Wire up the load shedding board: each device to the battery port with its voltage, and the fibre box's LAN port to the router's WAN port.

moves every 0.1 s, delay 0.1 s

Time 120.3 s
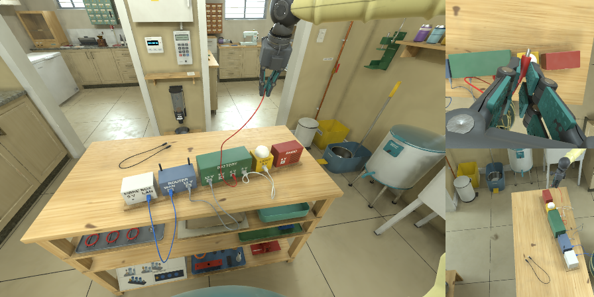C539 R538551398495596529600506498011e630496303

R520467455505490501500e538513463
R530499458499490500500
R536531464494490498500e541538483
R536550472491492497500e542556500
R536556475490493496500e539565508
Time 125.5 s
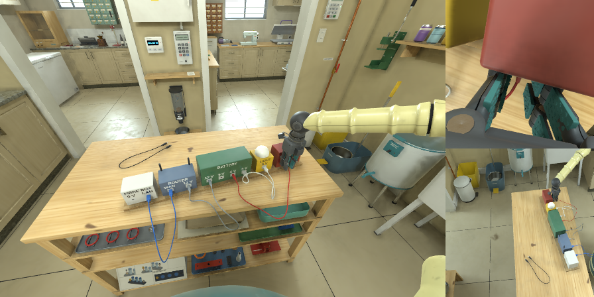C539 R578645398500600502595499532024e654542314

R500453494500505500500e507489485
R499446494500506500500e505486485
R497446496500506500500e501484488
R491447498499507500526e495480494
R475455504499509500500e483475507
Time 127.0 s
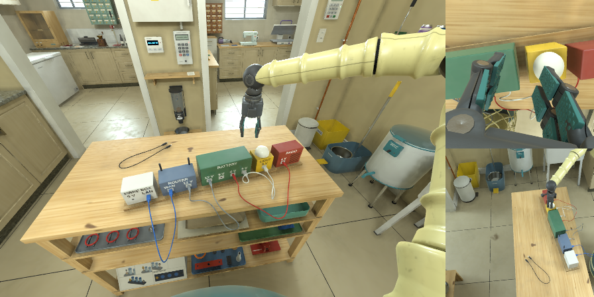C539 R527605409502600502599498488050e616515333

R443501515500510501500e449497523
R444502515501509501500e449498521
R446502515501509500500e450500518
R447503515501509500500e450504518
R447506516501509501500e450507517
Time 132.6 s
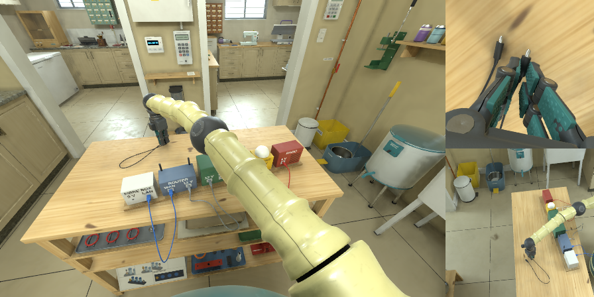C539 R417645445502600501575499433011e491573352

hold
hold
R499499499
hold
hold
hold
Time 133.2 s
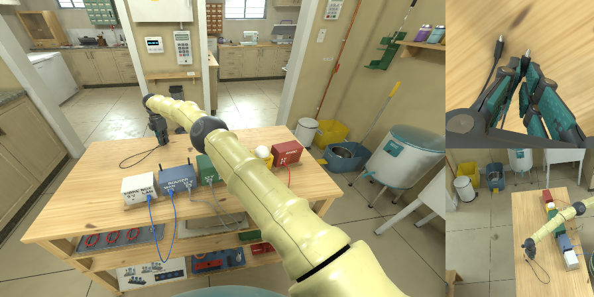C539 R416645445502600501575499433011e491573352

R503484499500496500500
R507466497500492500500e519468507
R511450494500489500500e528457507
R515445490500486500500e533450507
R520449483499485500500
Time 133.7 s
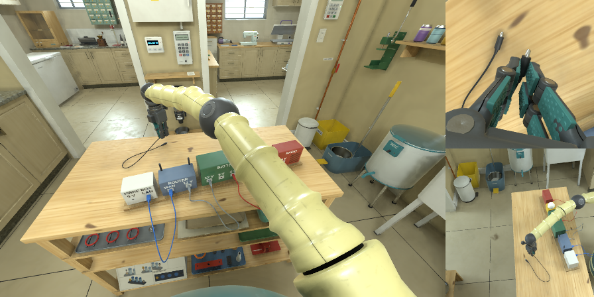C539 R419629443502600503583500444011e498561354

R526457474499485500500
R532466467499485500500
R538473461499486500500e562451499
R542481458498487500500
R544484455498487500500
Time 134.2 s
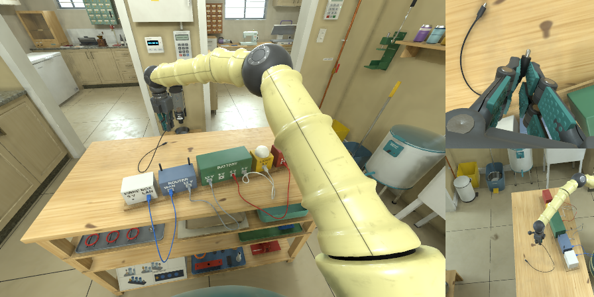C539 R436610427501600504595500469011e527530355

R542486451498487500500e559466489
R540489448498486500500e557472488
R540494449498486499500e553477487
R540499449499486499500e551481486
R540502447499486499500e549485486
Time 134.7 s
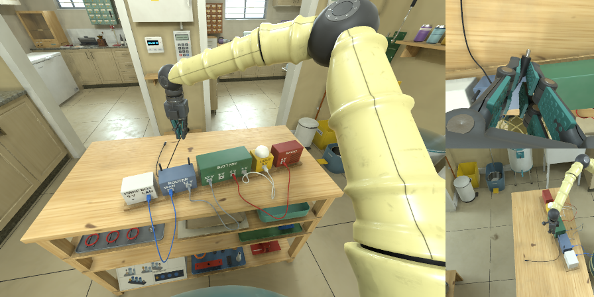C539 R458604400500600504600500494011e559511348

R539503446498487499500e547488485
R537504446498487499500e545490484
R535506445498486500500e542493484
R536510449499487500500e541497485
R540517454499488499500e541502488
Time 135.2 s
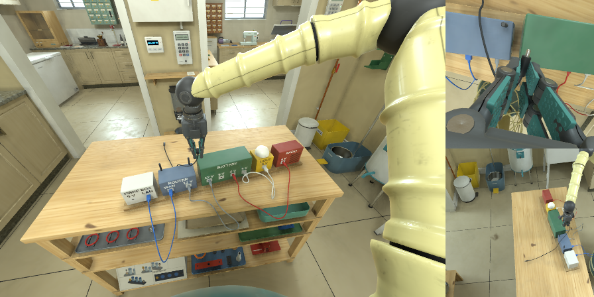C539 R478606371499600504598500520011e584504339

R543529467499490499500e539510493
R543542483499493500500e535519499
R537548497e526524505
R529546505499499499500e516523508
R519541509e506520510
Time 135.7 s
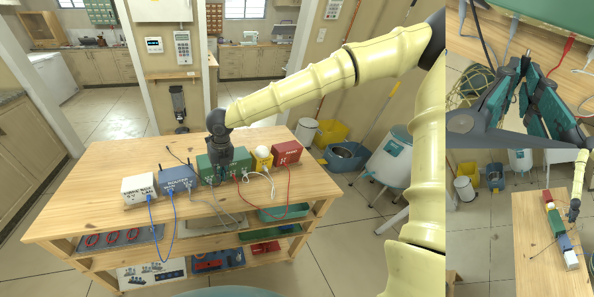C539 R499626360499600503595500532011e603510337

R510538511e499518513
R504533512e494516513
R500529510e491515513
R498519506e493509509
R498507502e496504504
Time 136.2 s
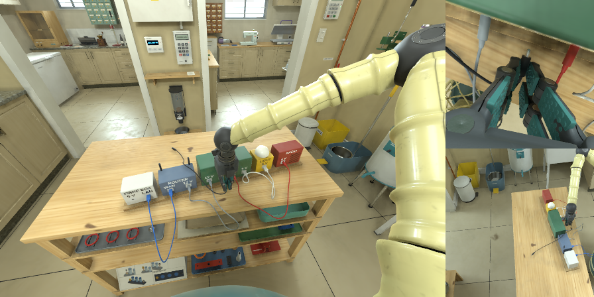C539 R504644366500600502595499533011e603520343

R499501500e499500500
hold
hold
R497499505
R495499509
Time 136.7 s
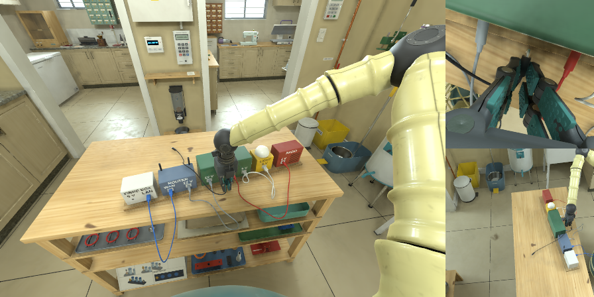C539 R503645366500600503595499533011e602521344

R496500508
R498500505
R499499504
R498499505
R497500507
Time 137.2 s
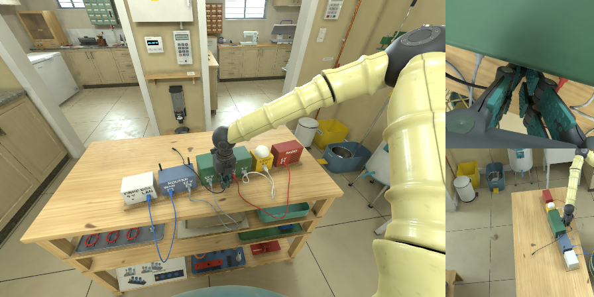C539 R502645370500600502595499532011e600521345

R497500508
R496500509
R496500510
hold
hold
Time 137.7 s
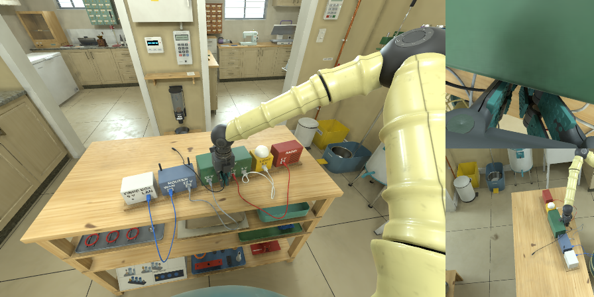C539 R501645373501600501595499532011e598522347

R498500503e503504501
R499500501e504502500
R499500500
hold
hold
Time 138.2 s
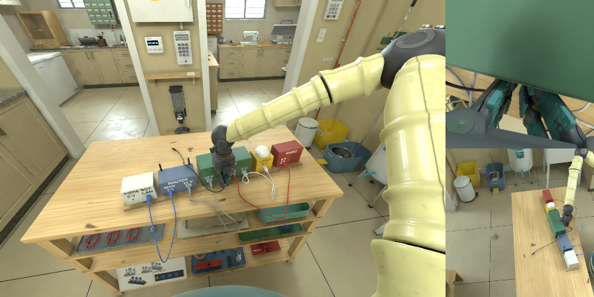C539 R501645372500600502595499532011e600523346

R499500501500500501514
R499500501500500501513
hold
hold
R500491498500499500500
R500476497500497500500
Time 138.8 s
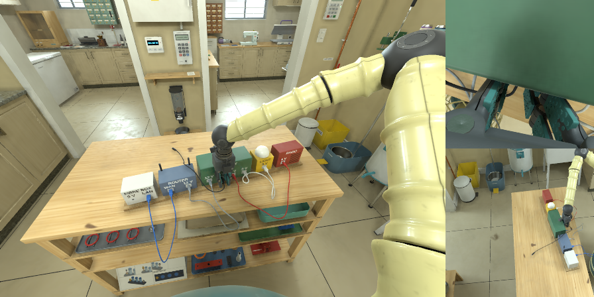C539 R501645372499600502595500532024e600523346

R500461496500496500500e511485486
R500452494500495500500e515482482
R500448496500494500500e513481481
R498446498500494499500e510482483
R491450505500494499526e501485489
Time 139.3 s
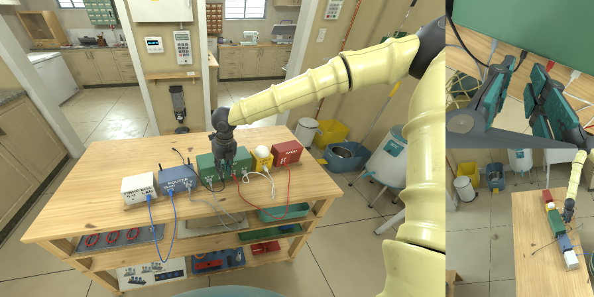C539 R501624370499600503592500540024e606514338

R480458516500493500500e488490499
R471472527499492500500e476496510
R465488534499492500500e465503518
R461498537500493500500e460509522
R460501538501493500500e459512523
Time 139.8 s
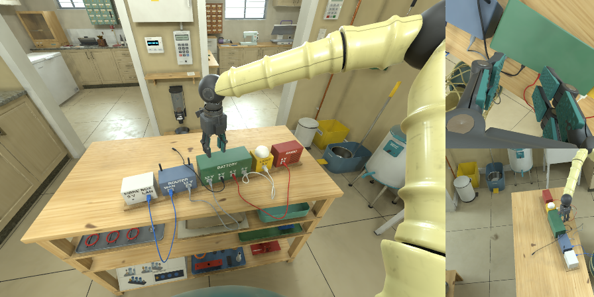C539 R490605380499600502586500552050e598510339

R461502537501493500500e458512522
R460503537501493500500e457514520
R459507538501494500500e456517519
R460512538501494500500e456521519
R461516536501493501500e457524518
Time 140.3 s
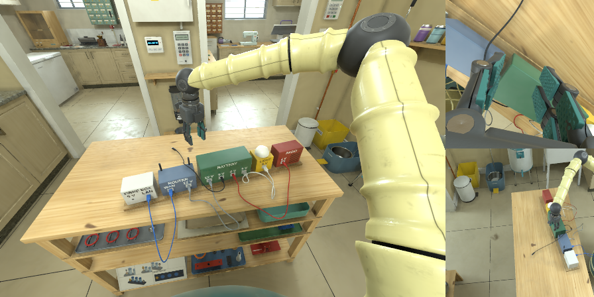C539 R469606400499600501578499562050e575518351

R463521534501494501500e458526516
R466526532501494500500e459528515
R469531531501494500500e462532514
R471535529501495501500
R471536528502496501500
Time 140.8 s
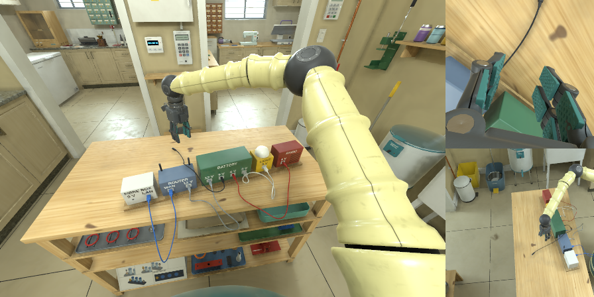C539 R450619419499600501570500571050e552533360

R471534527502495500500
R472533527501495500500
R476529524501496501500e466535504
R482523519502497501500e475528502
R490515512502498500500
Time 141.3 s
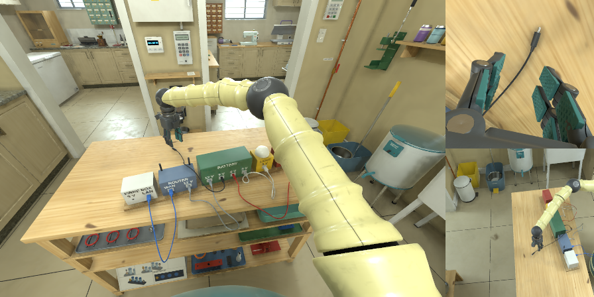C539 R435636433499600500564501577050e531552363

R495506504
hold
R499500500
hold
R500501500
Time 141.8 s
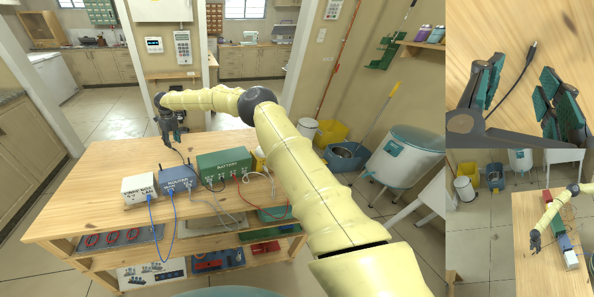C539 R432640436499600502562499578050e526556363

hold
R501500500
R501500501
hold
hold
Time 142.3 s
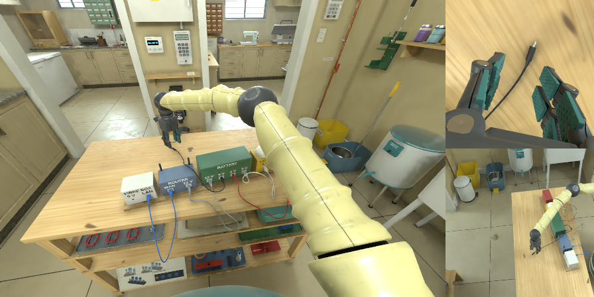C539 R432640436499600502562499578050e526556363

hold
R501514505500500500475
R502527509
R501529509
R500521506
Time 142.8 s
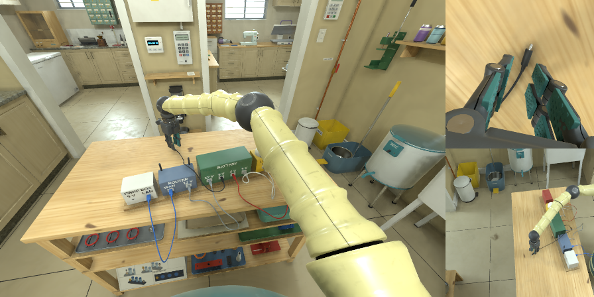C539 R433647439499600502563500578025e524560363

R500516502e498515502
R500513501e500513502
R500509501e500505500
R499503500
hold
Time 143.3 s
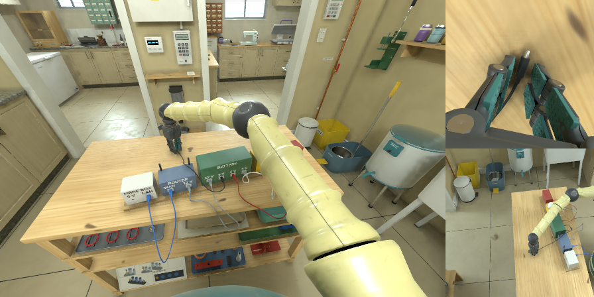C539 R432655440499600502563499578025e522567363

hold
R500500500500500500475
hold
R500499500
hold
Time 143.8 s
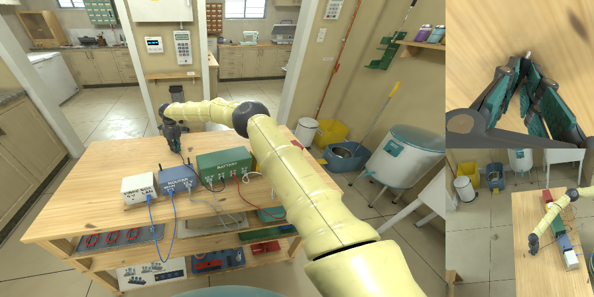C539 R432655440499600502562499578011e522567364

hold
hold
R501497499
R501491499
R502483500
R501475500
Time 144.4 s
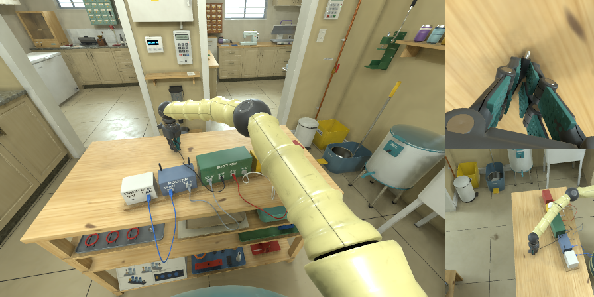C539 R433652440499600502562499578011e523565364

R501477499
R500488499
hold
hold
R500500500
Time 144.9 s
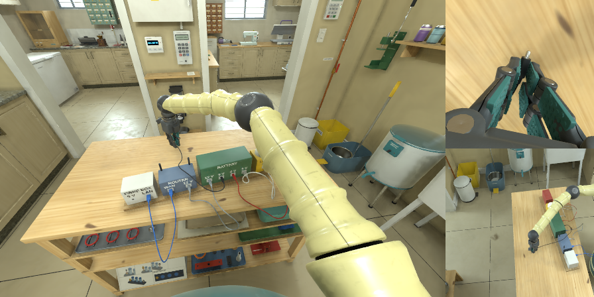C539 R433645440499600502562499578011e524560363

hold
hold
R499499500
hold
hold
hold
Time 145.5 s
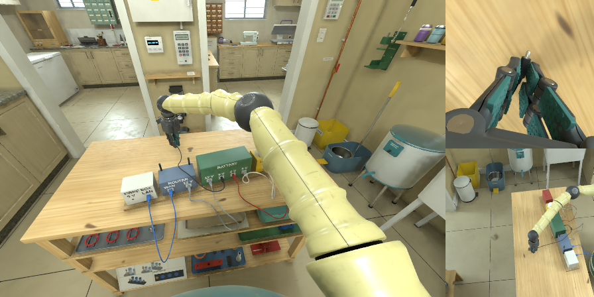C539 R433645440499600502562499578011e523560363

R503484492500502500500e511489501
R506467484500503500500
R510453477500504500500
R512447473499505500500e528457494
R512444472499505500500e530456491
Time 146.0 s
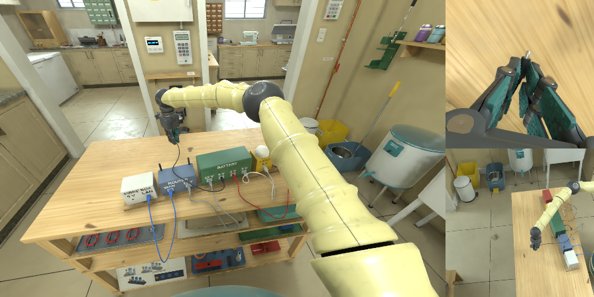C539 R435633434499600503566499575011e531550363

R512443471499505500500e526457489
R511442468500506500500e526457486
R510441465501506501500e526456484
R511442463502506502500e529455481
R513443461503505502500e531456478
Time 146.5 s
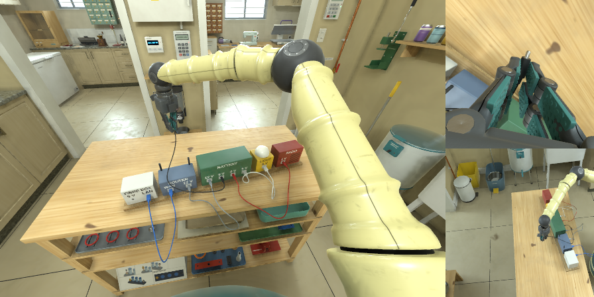C539 R441603417498600505573499568011e546525356

R514446459504505503500e532458476
R513449458505505503500e532459473
R514450457506505504500e532460470
R514451457507505504500e532462468
R515450455508505504500e530462465
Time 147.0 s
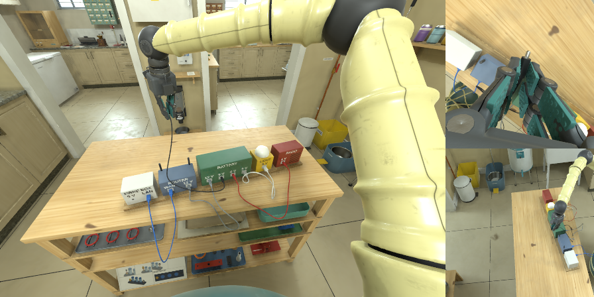C539 R448574395492599515580497560011e564502342

R514450454508505503500e528463462
R515451453508505503500e527466460
R515455452507505503500e525469460
R512468446505506502500e519473462
R508485440502507500500e510476466
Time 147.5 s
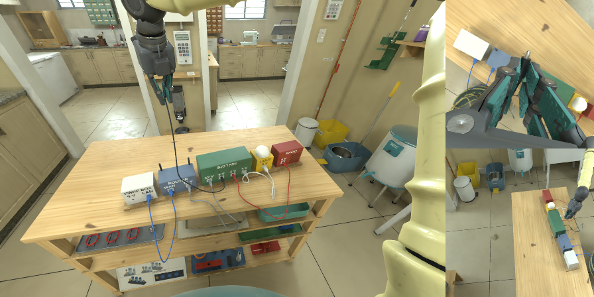C539 R457548371487594531585494552011e580483321

R499511442497506498500e497483478
R492533448493506498500e486491493
R489549455490506497500e479498504
R489555458489505497500e474502511
R488555459489504498500e472506515
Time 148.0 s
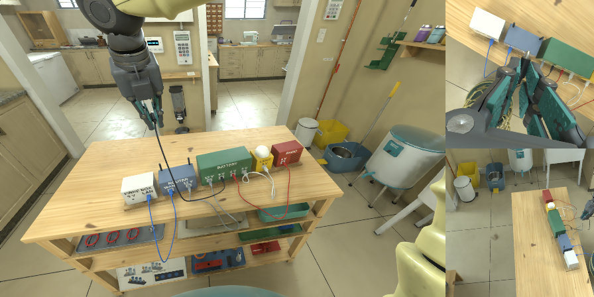C539 R456557342493596528591495542011e577475312

R485555461489504498500e469508517
R483555466489504498500e463511519
R479556472490504498500e459514521
R475557480492503499500e455518523
R471558489493502500500e451522524
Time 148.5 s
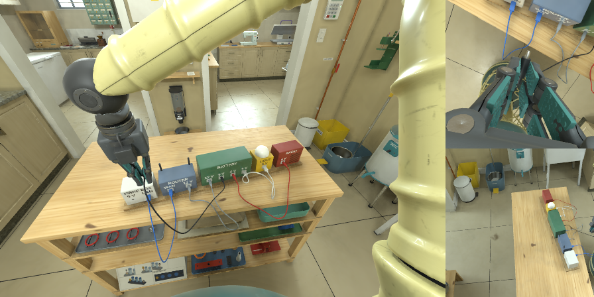C539 R448587323499600510594497535011e558479321

R467556501495502500500e450525523
R464554512e449528522
R461552520e451531520
R461549522500500501500e453532517
R466545521e459531514
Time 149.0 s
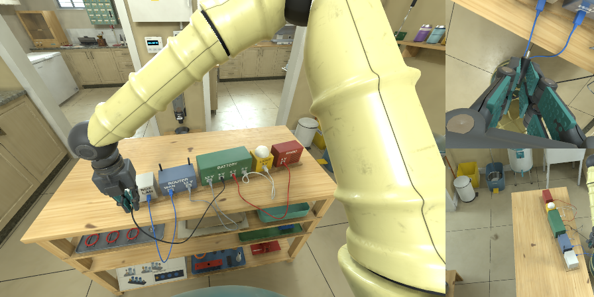C539 R430616325501600502595499532011e531494333

R473540519e467528511
R480537516e474525509
R485535514e478523508
R489531512e483519507
R495525511e489515506
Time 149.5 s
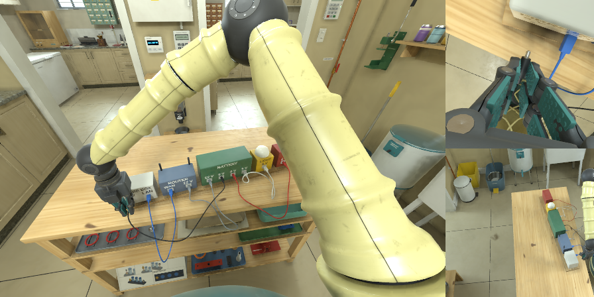C539 R416638334500600502595499532011e513509339

R498515506e494509504
hold
hold
hold
hold
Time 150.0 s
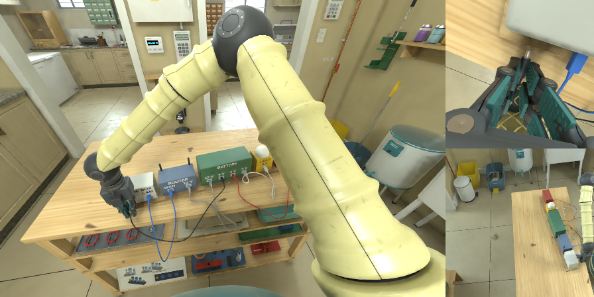C539 R415645337500600502595499532011e510514341

hold
hold
R499499505
R499499510
R499500509
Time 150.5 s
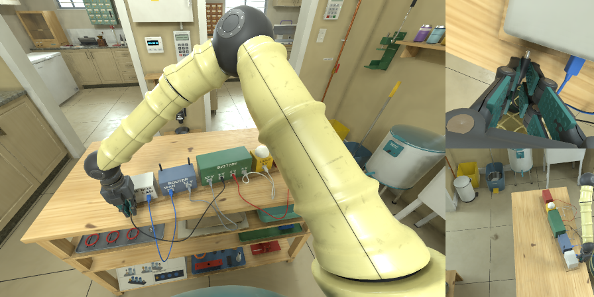C539 R414645338500600502595499532011e510514341

R498500506
R498499504
R499500505
R498501506
R498500508
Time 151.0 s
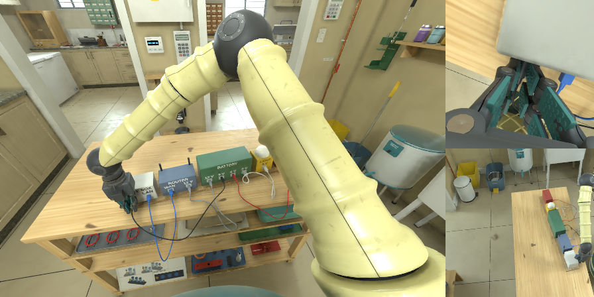C539 R414645342500600502595500533011e511516342

R497500509
R497500510
hold
hold
R500500503e502500500
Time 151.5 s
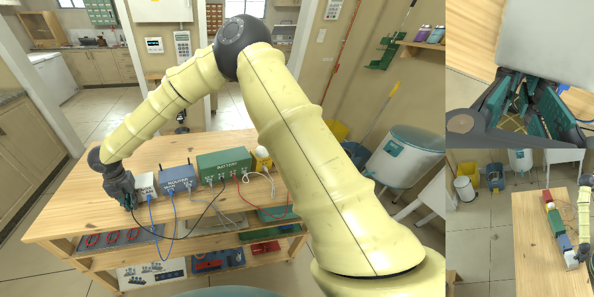C539 R413645344500600501595499532011e510517343

R501500500
hold
hold
R501500500500500500514
R501500500500500500513
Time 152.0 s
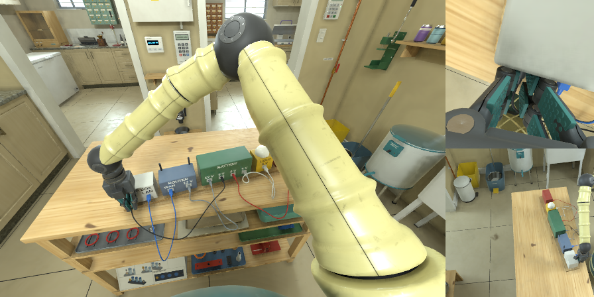C539 R413645343500600502595500533011e511516343

hold
hold
R499497499
R499483498
R500467497e511483494
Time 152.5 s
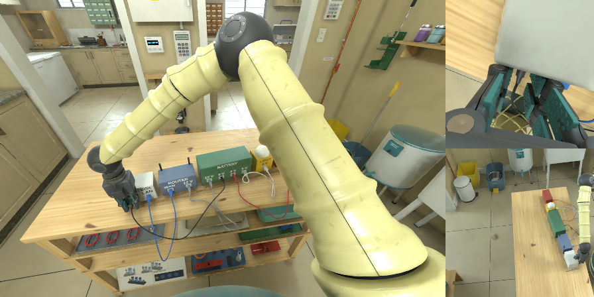C539 R413644343500600502594500533024e511516343

R501453495e516478492
R502446495e519475490
R503444495e520474489
R503445494e520476489
R504448491e518478488
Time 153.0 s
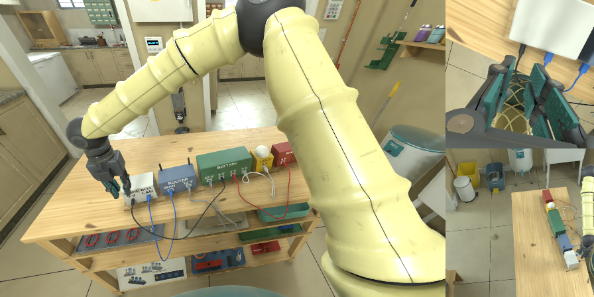C539 R414617340499600502595500533024e520504338

R505454485499500499500e516481488
R507474480498500499500e510487492
R507492478498500499500e505493496
R504501487498500499500e502498499
R501501496
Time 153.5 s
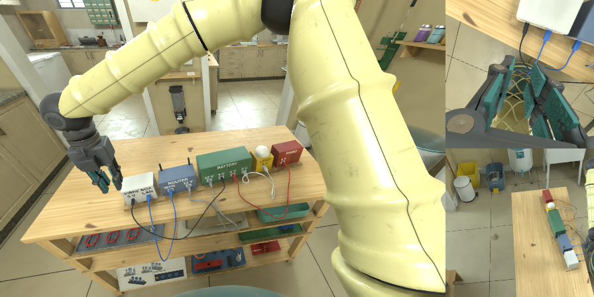C539 R417602332500600501595500533024e527495333

hold
hold
R500500499
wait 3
R499501499
hold
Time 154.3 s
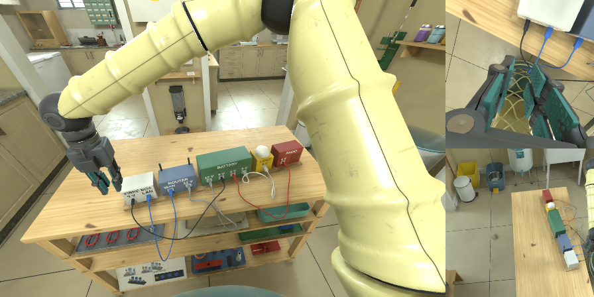C539 R417602331501600500595500533024e527495333

R500500500
hold
R509500503500500500508
R523502507501500500500
R538504513e534496505
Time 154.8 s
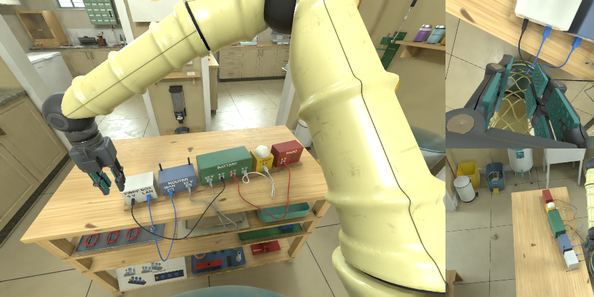C539 R420602332501600500594499533032e528495333

R549505517e546499508
R554506519501500501500e550499506
R555507520e551499503
R556506520e551500501
R557505521501500499500e553502499
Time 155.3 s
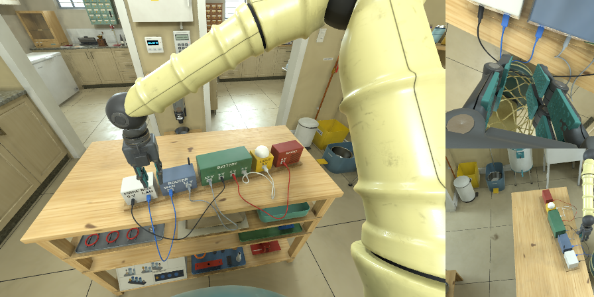C539 R447606342499600502595500533032e552493335

R557504521e553503497
R556505520501500500500e552505496
R555505519e552506494
R556505519501500499500e552508492
R557505520e553509489
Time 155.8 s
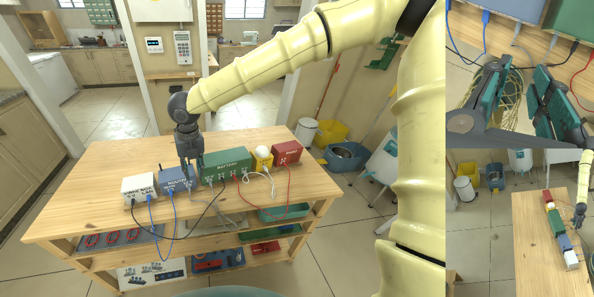C539 R478609353498600503594501533032e582496334

R558505519501501499500e553511487
R558506519502500500500e553513485
R559507519e552515483
R558508521501500499500e550518483
R557509523e546520483
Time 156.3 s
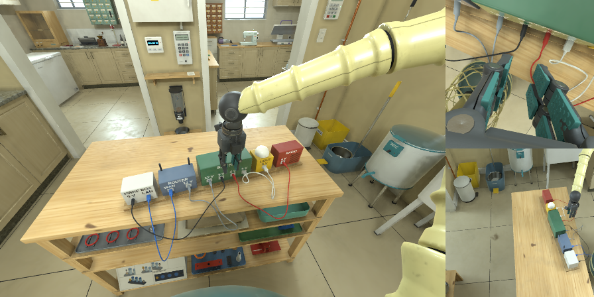C539 R510612363497600505594501533032e612503326

R554511525502501499500e542521484
R550515524e536520486
R545520523502500499500e529521490
R541524525e524522494
R537525526502500500500
